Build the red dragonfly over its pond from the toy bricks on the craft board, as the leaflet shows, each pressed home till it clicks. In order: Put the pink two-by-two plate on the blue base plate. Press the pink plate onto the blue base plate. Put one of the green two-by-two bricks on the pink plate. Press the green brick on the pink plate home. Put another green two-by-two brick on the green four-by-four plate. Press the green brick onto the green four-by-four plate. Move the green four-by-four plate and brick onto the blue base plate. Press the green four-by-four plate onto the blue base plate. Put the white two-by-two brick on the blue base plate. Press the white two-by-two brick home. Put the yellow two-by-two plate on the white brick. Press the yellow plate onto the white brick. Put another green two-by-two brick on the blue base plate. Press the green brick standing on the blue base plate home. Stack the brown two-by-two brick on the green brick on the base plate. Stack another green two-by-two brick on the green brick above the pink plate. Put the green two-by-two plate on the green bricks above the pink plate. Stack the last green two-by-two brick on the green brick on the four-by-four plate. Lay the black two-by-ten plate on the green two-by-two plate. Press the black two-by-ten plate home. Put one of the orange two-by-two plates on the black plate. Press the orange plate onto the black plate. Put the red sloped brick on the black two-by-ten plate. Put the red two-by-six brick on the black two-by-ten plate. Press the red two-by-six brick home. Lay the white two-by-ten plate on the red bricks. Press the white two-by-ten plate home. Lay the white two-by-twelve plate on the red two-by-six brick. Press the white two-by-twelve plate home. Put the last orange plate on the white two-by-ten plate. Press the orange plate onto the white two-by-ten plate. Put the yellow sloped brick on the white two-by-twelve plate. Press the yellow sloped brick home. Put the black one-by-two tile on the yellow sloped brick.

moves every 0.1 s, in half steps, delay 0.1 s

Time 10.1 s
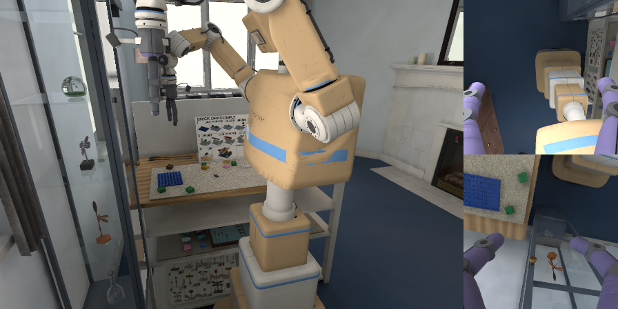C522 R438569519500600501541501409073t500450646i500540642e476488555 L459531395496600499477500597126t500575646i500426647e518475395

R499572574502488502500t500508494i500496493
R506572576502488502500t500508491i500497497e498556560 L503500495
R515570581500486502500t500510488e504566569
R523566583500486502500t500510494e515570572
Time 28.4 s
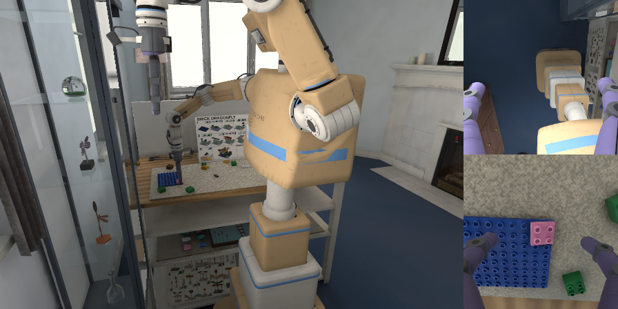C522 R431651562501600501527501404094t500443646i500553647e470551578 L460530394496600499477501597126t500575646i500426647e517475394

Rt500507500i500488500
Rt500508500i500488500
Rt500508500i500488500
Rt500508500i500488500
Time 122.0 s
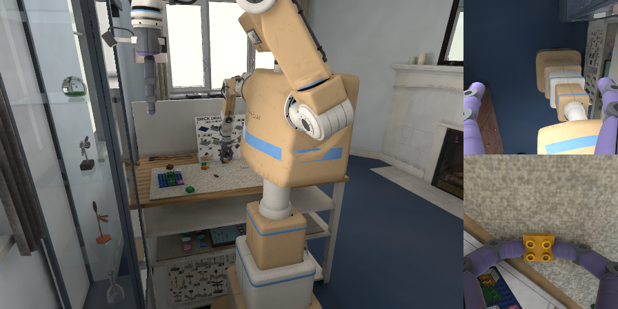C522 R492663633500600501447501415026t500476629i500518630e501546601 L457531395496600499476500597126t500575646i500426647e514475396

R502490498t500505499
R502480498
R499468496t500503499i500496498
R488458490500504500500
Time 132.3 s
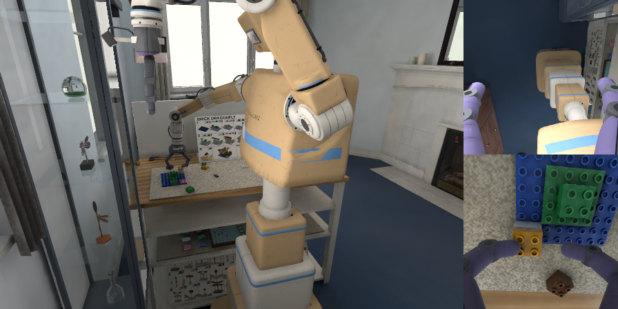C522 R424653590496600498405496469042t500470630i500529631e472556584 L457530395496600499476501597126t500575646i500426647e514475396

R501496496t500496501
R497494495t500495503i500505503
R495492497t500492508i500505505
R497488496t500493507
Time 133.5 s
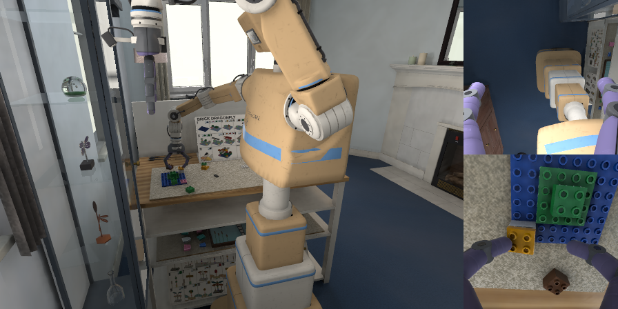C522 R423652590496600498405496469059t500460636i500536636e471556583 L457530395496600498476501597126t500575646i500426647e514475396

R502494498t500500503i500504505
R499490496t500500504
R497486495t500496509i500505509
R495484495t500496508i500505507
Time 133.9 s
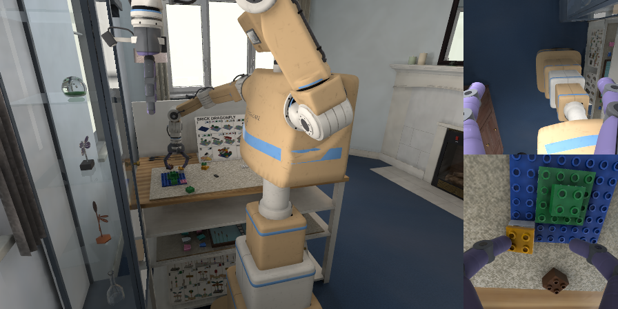C522 R423652590496600498405496469064t500459640i500540640e471556583 L457530395496600498476501597126t500575646i500426647e514475396

R497488496i500503505
R500492498
Rt500501501
Rt500502500
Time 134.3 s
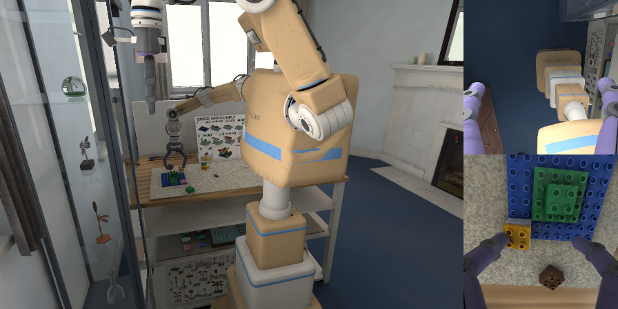C522 R422650589496600498405496469073t500455647i500544647e470555583 L457530395496600499476500597126t500575646i500426647e514475396

hold
hold
hold
R506496499
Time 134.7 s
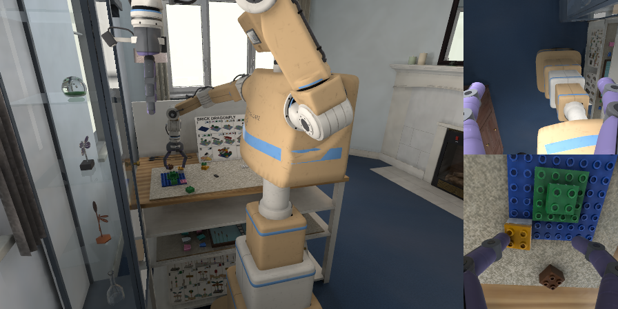C522 R422650590496600498405496469072t500456647i500544647e470555583 L457530395496600498476501597126t500575646i500426647e514475396

R508492498t500501499
R508488500
R508484500t500499500
R506486499t500499500
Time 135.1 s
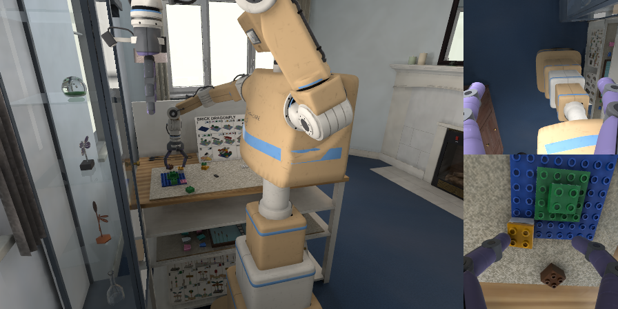C522 R422649590496600498405496469071t500457646i500544647e471554584 L457530395496600498476501597126t500575646i500426647e514475396

Rt500499500
hold
hold
R504486497
R504478497
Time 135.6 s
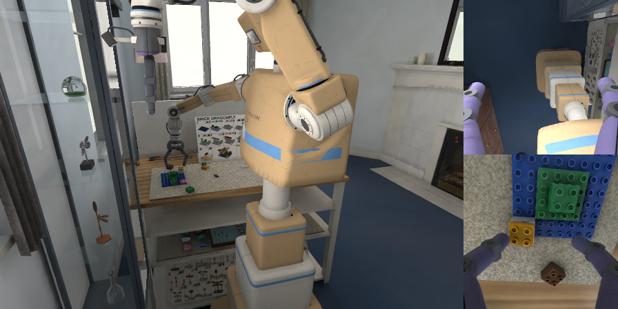C522 R422648590496600498405496469072t500456646i500544647e472553585 L457530395496600499476501597126t500575646i500426647e514475396

R504482497
hold
hold
hold
Rt500498500i500502500
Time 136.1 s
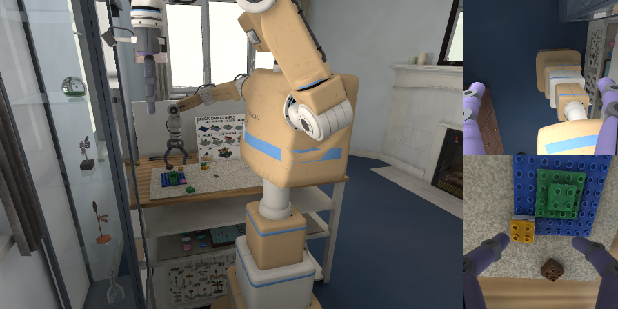C522 R422645590496600498405496469072t500456646i500544647e472552585 L457530395496600499476500597126t500575646i500426647e514475396

Rt500491502i500509502
Rt500481503i500519502
Rt500478501i500525500
Rt500483499i500521498
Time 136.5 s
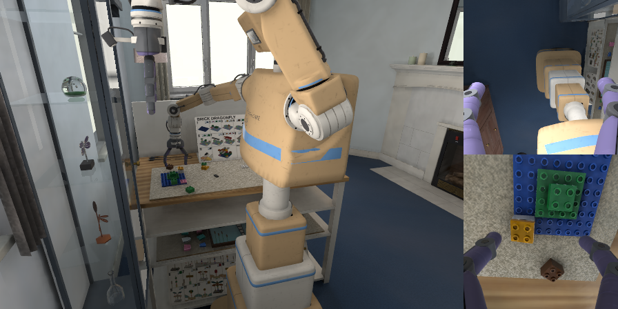C522 R422645590496600498405496469100t500441649i500558649e472552585 L457530395496600498476501597126t500575646i500426647e514475396

Rt500489498
Rt500492498
hold
Rt500499500
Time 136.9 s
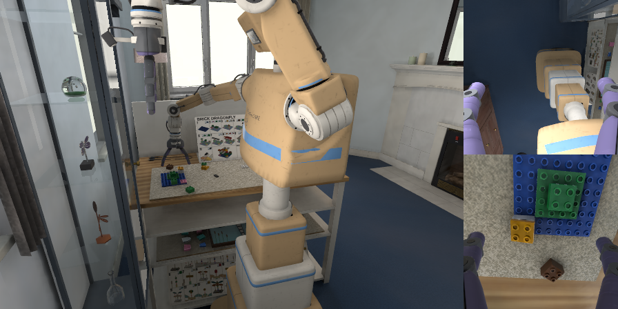C522 R422645590496600498405496469126t500425646i500574647e472552585 L457530395496600499476501597126t500575646i500426647e514475396

Rt500513500i500488500
hold
Rt500510499i500489499
Rt500507499i500490499
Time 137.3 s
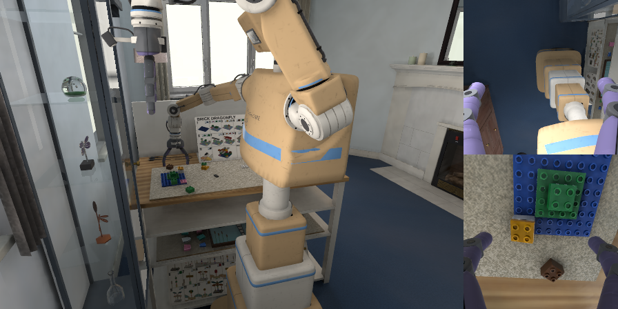C522 R422645590496600498405496469110t500437647i500563647e472552585 L457530395496600499476501597126t500575646i500426647e514475396

Rt500506500i500489500
Rt500506500i500488500
Rt500506500i500488500
Rt500507500i500488500
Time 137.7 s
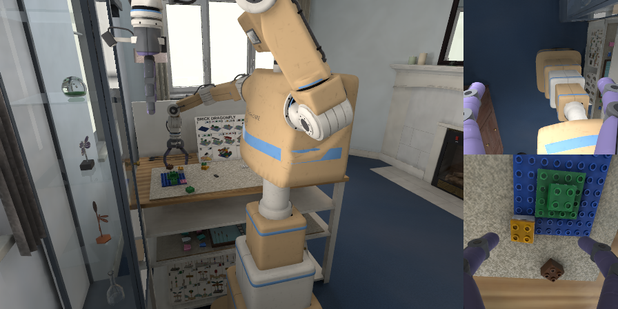C522 R422645590496600498405496469089t500444646i500550647e472552585 L457530395496600499476501597126t500575646i500426647e514475396

Rt500508500i500488500
Rt500508500i500488500
Rt500508500i500488500
Rt500508500i500488500
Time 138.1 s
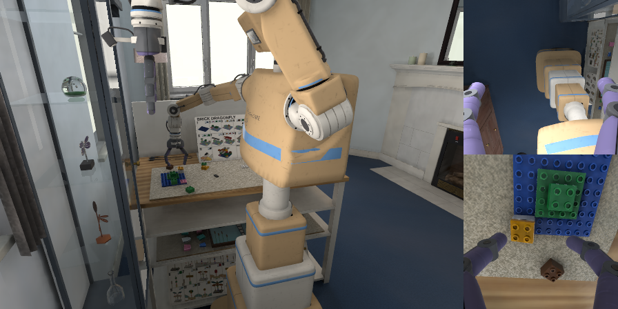C522 R422645590496600498405496469065t500454646i500536647e472552585 L457530395496600498476501597126t500575646i500426647e514475396

Rt500508500i500488500
Rt500511500i500495500
Rt500512500i500495500
Rt500512500
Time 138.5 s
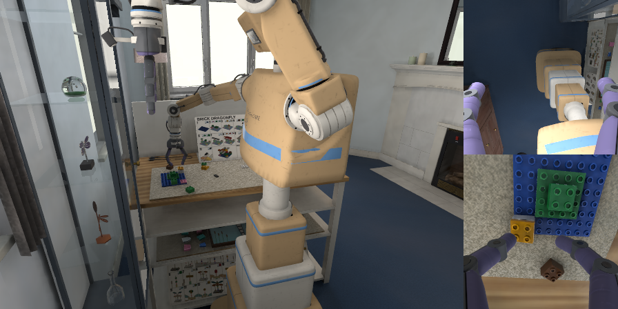C522 R422645590496600498405496469043t500466646i500525647e472552585 L457530395496600498476501597126t500575646i500426647e514475396

Rt500502499i500495499
Rt500509497i500484495
Rt500504499i500496499
Rt500510498i500490497
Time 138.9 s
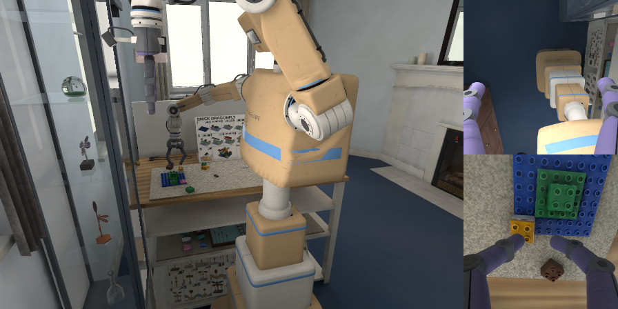C522 R422645590496600498405496469022t500476645i500515644e472552585 L457530395496600499476501597126t500575646i500426647e514475396

Rt500498501i500506502
Rt500499501i500508502
Rt500498502
Rt500500501
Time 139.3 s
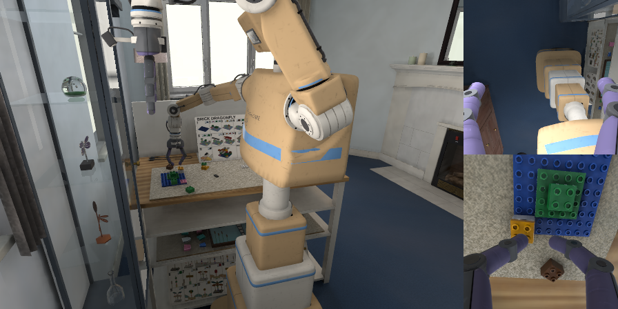C522 R422645590496600498405496469025t500477645i500519646e472552585 L457530395496600499476501597126t500575646i500426647e514475396

hold
hold
Rt500505500i500496500
hold
Rt500505500i500496500
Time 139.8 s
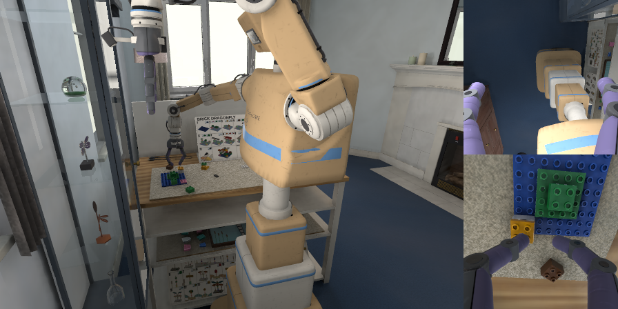C522 R422645590496600498405496469023t500480646i500520646e472552585 L457530395496600499476501597126t500575646i500426647e514475396

Rt500505500i500496500
Rt500505500i500496500
Rt500505500i500496500
Rt500504500i500496500
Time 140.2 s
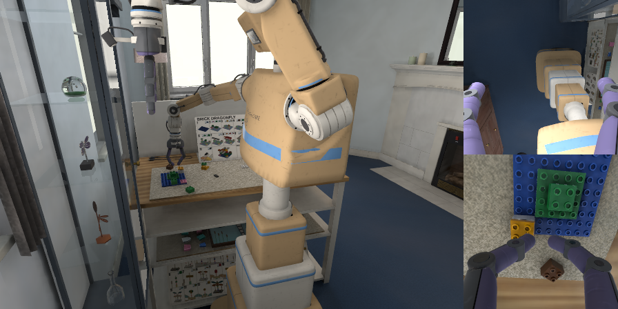C522 R422645590496600498405496469012t500486646i500515646e472552585 L457530395496600498476501597126t500575646i500426647e514475396

Ri500496500
Rt500501500i500499500
Rt500505498i500494498
Rt500501500i500498500
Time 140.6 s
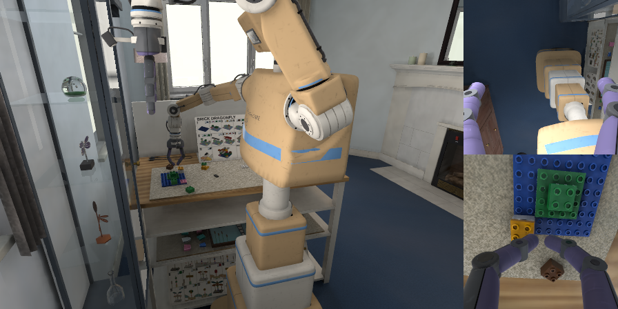C522 R422645590496600498405496469006t500489646i500512646e472552585 L457530395496600499476501597126t500575646i500426647e514475396

Rt500503499i500495499
Rt500506498i500491497
Rt500498501i500501501
hold
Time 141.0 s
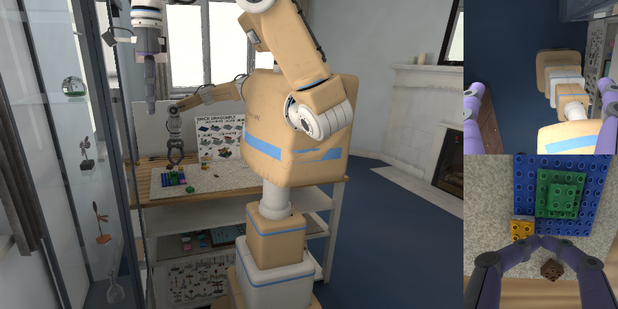C522 R422645590496600498405496469000t500493645i500507645e472552585 L457530395496600499476501597126t500575646i500426647e514475396

hold
R517502503502504498500
R530508508503506493500
R535510509503506493500
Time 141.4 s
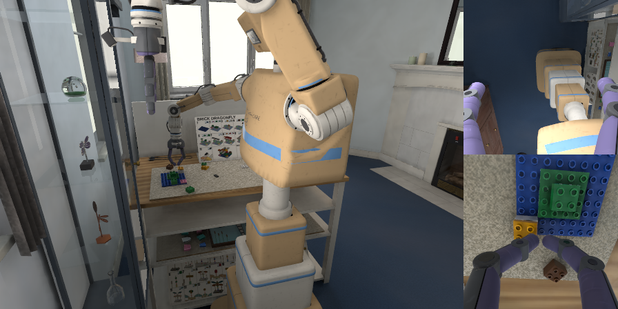C522 R424646590497600499404497471003t500490646i500510647e473552586 L457530395496600499476501597126t500575646i500426647e514475396

R528510506503504495500
R517510503
R508510500502500498500
R504510499
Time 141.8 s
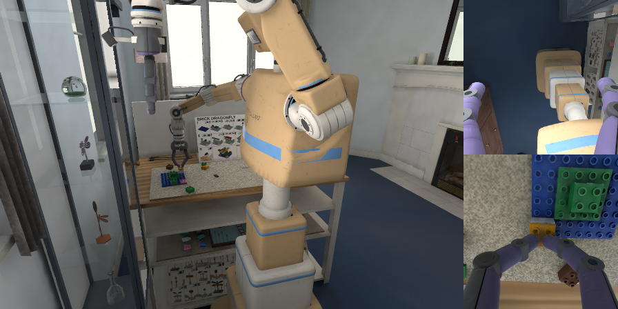C522 R428649592500600501404500473003t500490646i500509646e474553587 L457530395496600499476500597126t500575646i500426647e514475396

R504514499
R504516501
R506516501i500503503
R504512497500500500500i500505503
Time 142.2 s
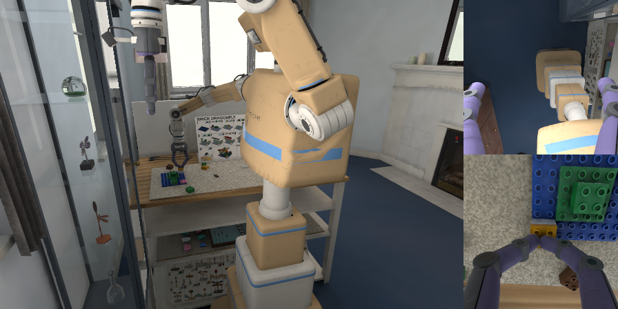C522 R428651592501600501404501473000t500491645i500506644e473554585 L457530395496600499476500597126t500575646i500426647e514475396

R504510497i500506504
R502496498t500498501i500507504
R502480498i500508504
R501474496i500509504
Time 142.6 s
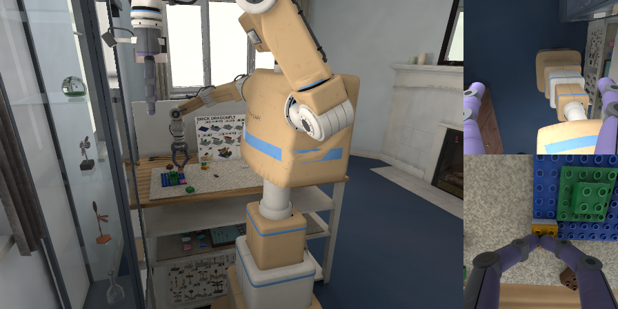C522 R428650592501600501404501473001t500490646i500508646e473554585 L457531395496600499476500597126t500575646i500426647e514475396

R505476495i500503501
Ri500498499
hold
Ri500497498
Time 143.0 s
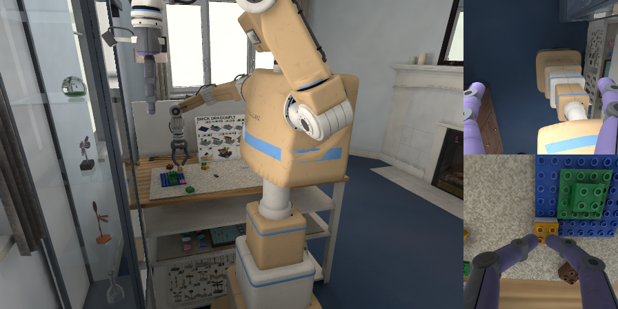C522 R429647592501600501404501473006t500489646i500512648e474552587 L457530395496600498476501597126t500575646i500426647e514475395

hold
R503494495t500495500i500505499
R508486482500496500500t500483500i500517500
R515480464500492500500t500481500i500519500
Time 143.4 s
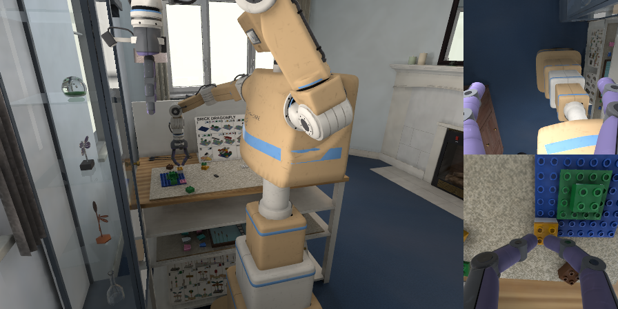C522 R429647591501600501404501473009t500486646i500513646e474552587 L457530395496600498476501597126t500575646i500426647e514475396

R525486442500484500500
R531498424500480500500
R535502413500476500500e505496503
R535502405498474500500e493500495
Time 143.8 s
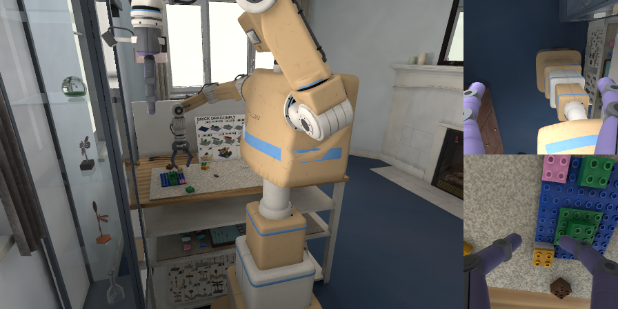C522 R433645579501600501408501462043t500470646i500529646e477551589 L457530395496600499476501597126t500575646i500426647e514475396

R538504400498474498500
R538506400498474498500
R538506400500474500500
R538504406500474500500
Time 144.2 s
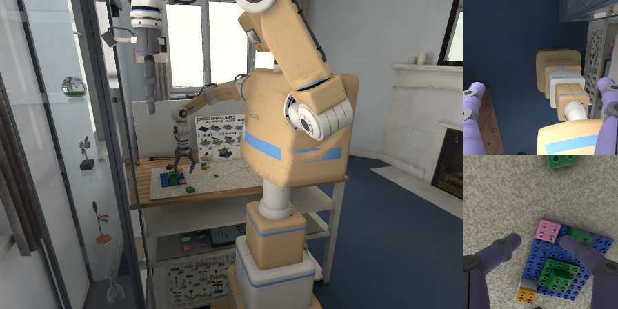C522 R441647559500600501417501445044t500469646i500530646e476552588 L457530395496600498476501597126t500575646i500426647e514475395

R534504417500478498500
R528502431498480498500
R525502442500484500500
R520500457500488500500
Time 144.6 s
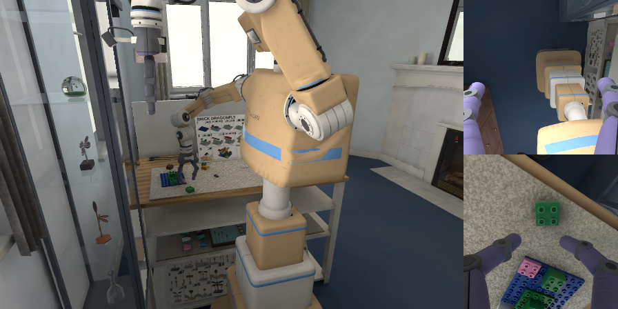C522 R447648543500600501426501432044t500469646i500530646e471556583 L457530395496600498476501597126t500575646i500426647e514475396

R511498475
hold
hold
hold
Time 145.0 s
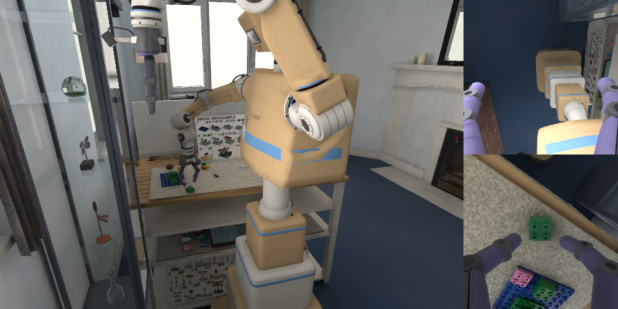C522 R448648539501600501429501429044t500469646i500530646e469558580 L457530395496600498476501597126t500575646i500426647e514475396

hold
hold
R502498500
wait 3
R505518497
R507536496500498500500
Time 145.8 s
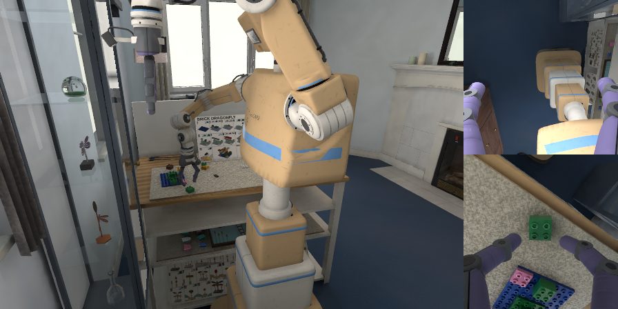C522 R448649539501600501429501430044t500469646i500530646e469558580 L457530395496600499476501597126t500575646i500426647e514475396

R506542499e496516489
R504534499
R504520499
hold
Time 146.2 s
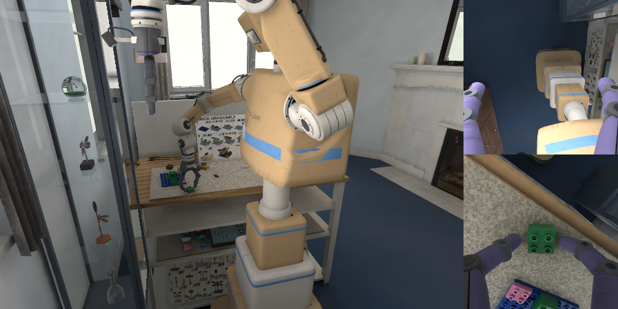C522 R449657538501600501430501429044t500469646i500530646e468561578 L457530395496600499476500597126t500575646i500426647e514475396

hold
Rt500506500i500494500
Rt500512500i500488500
Rt500512500i500488500
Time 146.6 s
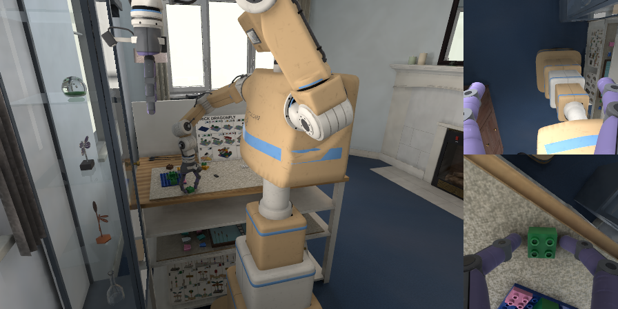C522 R449658539501600501430501429042t500471646i500529646e468562578 L457530395496600498476501597126t500575646i500426647e514475396

Rt500511500i500488500
Rt500502498i500496498
Rt500506497i500490496
Rt500509495i500485493
